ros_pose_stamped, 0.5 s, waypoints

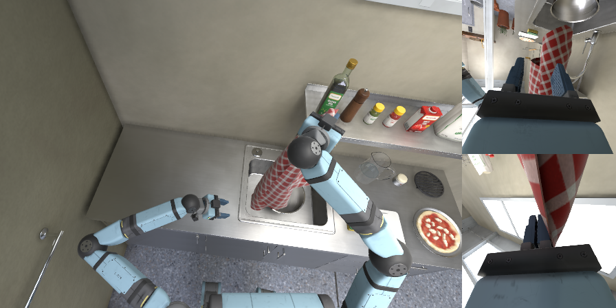R 574 -72 1738, 83 -53 -16, 54 84 0, 2. L 481 172 1167, 17 -83 -53, 98 20 0, 50. Camera 91 201 2255, 53 -2 -85, 11 -99 9
right_pose: {position: {x: 0.5737, y: -0.0718, z: 1.7378}, orientation: {x: 0.214, y: 0.732, z: -0.184, w: 0.620}}
right_gripper: {position: 0.0019}
left_pose: {position: {x: 0.4813, y: 0.1716, z: 1.1674}, orientation: {x: 0.553, y: 0.678, z: -0.306, w: 0.375}}
left_gripper: {position: 0.0496}

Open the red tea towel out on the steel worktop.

right_pose: {position: {x: 0.5789, y: -0.0660, z: 1.7350}, orientation: {x: 0.232, y: 0.724, z: -0.200, w: 0.618}}
right_gripper: {position: 0.0000}
left_pose: {position: {x: 0.4811, y: 0.1715, z: 1.1675}, orientation: {x: 0.553, y: 0.678, z: -0.306, w: 0.375}}
